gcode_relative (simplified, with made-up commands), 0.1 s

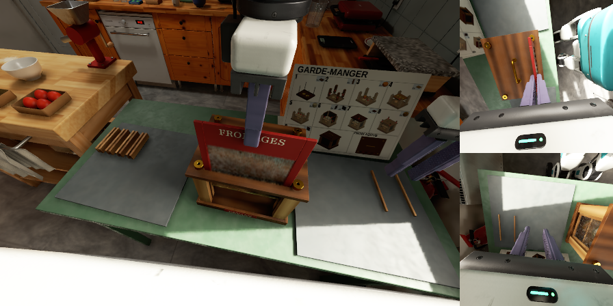R 372 -347 225, 0 0 -100, 13 99 0, 36. L 343 -10 331, 0 0 -100, -99 13 0, 5. Base. Head 6 53. Camera 144 7 541, 60 6 -80, 10 -99 0

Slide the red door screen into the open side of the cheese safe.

T2 G91 G1 X-0.4 Y-0.1 Z-6.4 A0.2 B0.0 C-0.3 S0.1
